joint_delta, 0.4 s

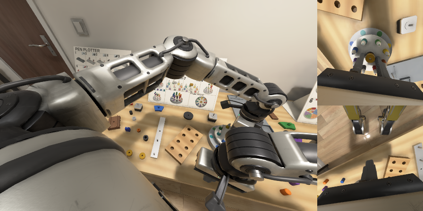R joints 97 15 -107 127 -95 74 -82, 255 -16 885, 0 0 -100, -24 97 0, 0. L joints 94 -1 -113 66 -76 71 149, 486 -39 863, 0 0 -100, 100 -8 0, 33. Torso joints 394. Base. Head 40 45. Camera 102 52 1270, 54 45 -71, 64 -77 0

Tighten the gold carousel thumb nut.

R500500500500500500500501 L500500500500500500500467 B500500500
